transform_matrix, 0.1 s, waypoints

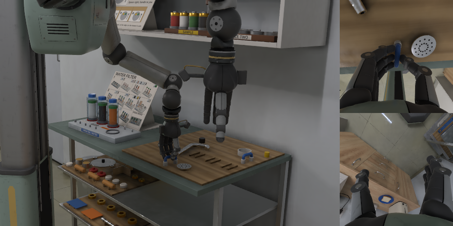R 467 -301 363, 0 0 -100, 0 100 0, 126, tips 0 -75 145, 23 74 147, 0 74 147, -23 74 147. L 337 372 50, 0 0 -100, 59 -81 0, 8, tips 0 15 145, 23 -11 147, 0 -11 147, -23 -10 147. Base. Camera 389 -1231 614, -4 97 -23, 100 4 2
right matrix: -1.000 0.000 -0.002 0.467 0.001 1.000 -0.002 -0.301 0.002 -0.002 -1.000 0.363; gripper: 0.126; thumb: 0.000 -0.075 0.145; index: 0.023 0.074 0.147; middle: 0.000 0.074 0.147; ring: -0.023 0.074 0.147
left matrix: 0.810 0.586 0.004 0.337 0.586 -0.810 -0.002 0.372 0.002 0.004 -1.000 0.050; gripper: 0.008; thumb: 0.000 0.015 0.145; index: 0.023 -0.011 0.147; middle: 0.000 -0.011 0.147; ring: -0.023 -0.010 0.147
base: 0.000 0.000 0.000

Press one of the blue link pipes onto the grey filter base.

right matrix: -1.000 0.001 -0.001 0.468 0.001 1.000 -0.002 -0.300 0.001 -0.002 -1.000 0.363
left matrix: 0.810 0.586 0.000 0.337 0.586 -0.810 0.005 0.372 0.003 -0.004 -1.000 0.049; gripper: 0.000; thumb: 0.000 -0.007 0.134; index: 0.023 -0.001 0.142; middle: 0.000 0.001 0.142; ring: -0.023 0.000 0.142
